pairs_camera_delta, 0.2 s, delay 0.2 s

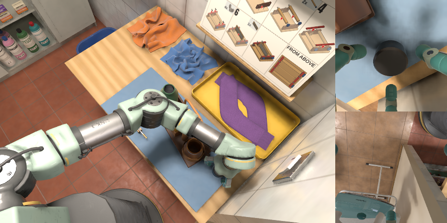R 212 614 394, 0 40 92, -36 -85 37, 142, tips 0 -82 147, 71 41 147, -71 41 147. L 199 213 818, 0 40 92, 81 -54 23, 74, tips 0 45 147, 39 -22 147, -39 -22 147. Base. Camera 891, 0 -40 -92

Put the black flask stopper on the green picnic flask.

R: position x=+0 y=+0 z=+0 | L: position x=+1 y=+8 z=+17 rotation rx=+0.0 ry=+0.1 rz=+0.0 grip=-24 thumb thumb_x=+0 thumb_y=-12 thumb_z=+0 index index_x=-10 index_y=+6 index_z=+0 middle middle_x=+11 middle_y=+6 middle_z=+0 | base forward=+0 left=+0 turn_left=+0.0
